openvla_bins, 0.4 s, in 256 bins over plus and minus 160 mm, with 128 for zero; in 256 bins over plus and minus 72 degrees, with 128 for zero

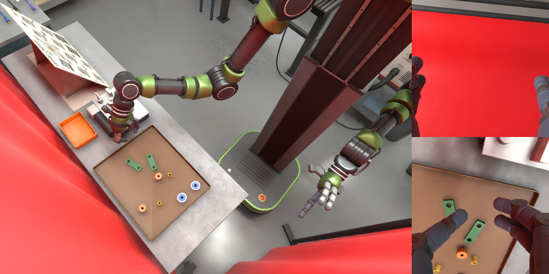R -293 -10 976, -6 42 90, 48 -78 40, 31, tips 0 -24 146, 12 24 146, -12 24 146. L 330 223 793, -66 62 -43, -12 47 87, 126, tips 0 75 145, 12 -74 147, -12 -74 147. Base. Camera 1857, 7 -43 -90

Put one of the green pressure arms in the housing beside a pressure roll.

135 184 130 128 129 131 61 128 128 128 128 128 128 128 128 128 128 128 128 128 128 128 255 128 128 128 128 128 128 128 128 128 128 128 128
